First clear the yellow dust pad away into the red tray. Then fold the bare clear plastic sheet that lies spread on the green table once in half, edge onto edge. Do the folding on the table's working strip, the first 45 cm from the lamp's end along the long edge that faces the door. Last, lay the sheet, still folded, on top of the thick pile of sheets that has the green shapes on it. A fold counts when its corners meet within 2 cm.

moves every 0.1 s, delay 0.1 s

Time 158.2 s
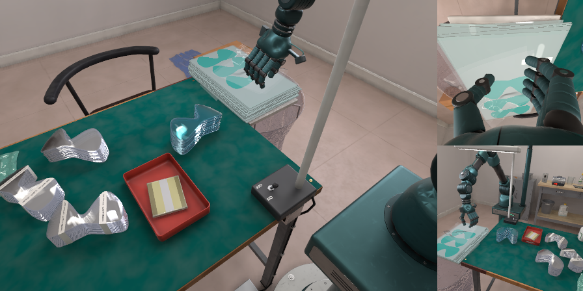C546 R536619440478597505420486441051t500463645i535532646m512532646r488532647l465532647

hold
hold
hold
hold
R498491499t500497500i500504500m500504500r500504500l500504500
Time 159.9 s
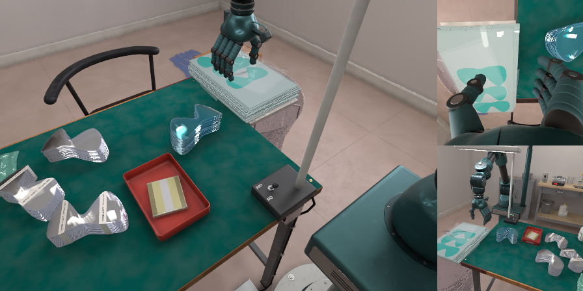C546 R514603427499600500418499442089t500446645i535553646m512552647r488553647l465553647

hold
hold
hold
hold
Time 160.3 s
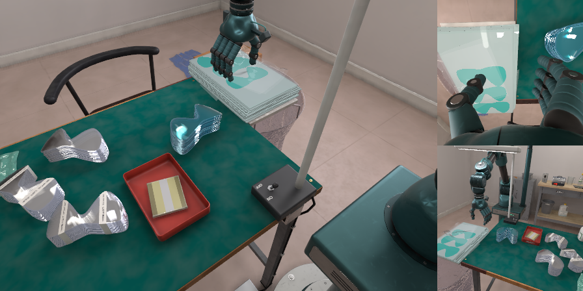C546 R514603427500600499418499443089t500446644i535553646m512552647r488553647l465553647

hold
hold
hold
hold
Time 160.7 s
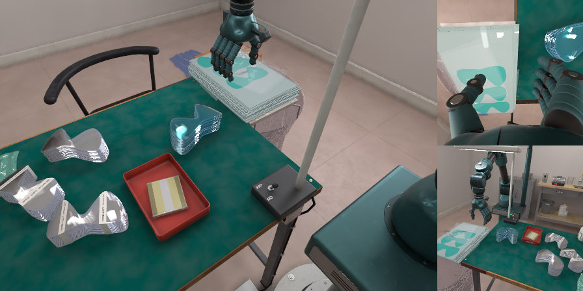C546 R514603427500600499418499443089t500446644i535553646m512552647r488553647l465553647

hold
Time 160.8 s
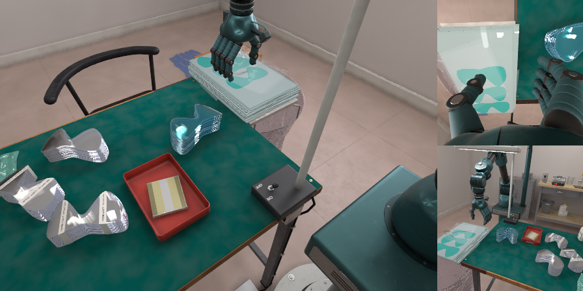C546 R514603427500600499418499443089t500446644i535553646m512552647r488553647l465553647

hold
hold
hold
hold
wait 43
done
